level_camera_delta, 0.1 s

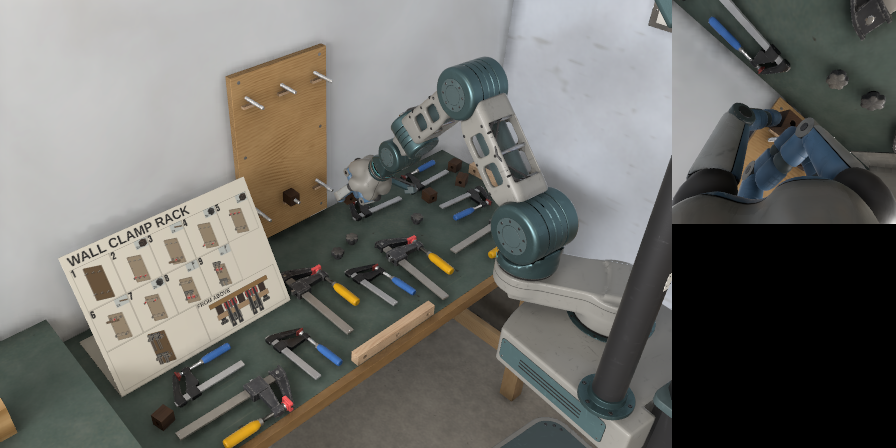R 40 994 1411, -38 77 52, -80 1 -60, 25, tips 0 -18 157, -23 0 96, 0 25 160, 14 0 123. Base. Camera 1119, 0 61 79, 100 0 0

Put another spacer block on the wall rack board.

R475493497500491500485t500502499i500500503m500495498r503500496
